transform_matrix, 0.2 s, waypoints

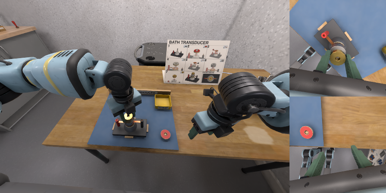R 381 -195 121, 0 0 -100, 26 -97 0, 67. L 440 88 116, 0 0 -100, 62 -79 0, 37. Base. Camera 221 5 475, 69 4 -72, 6 -100 0
right matrix: 0.966 0.259 -0.002 0.381 0.259 -0.966 0.002 -0.195 -0.001 -0.002 -1.000 0.121; gripper: 0.067
left matrix: 0.785 0.619 0.000 0.440 0.619 -0.785 0.002 0.088 0.001 -0.002 -1.000 0.116; gripper: 0.037
base: 0.000 0.000 0.000

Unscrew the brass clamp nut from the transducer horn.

left matrix: 0.504 0.864 -0.001 0.440 0.864 -0.504 0.001 0.088 0.001 -0.002 -1.000 0.117; gripper: 0.032
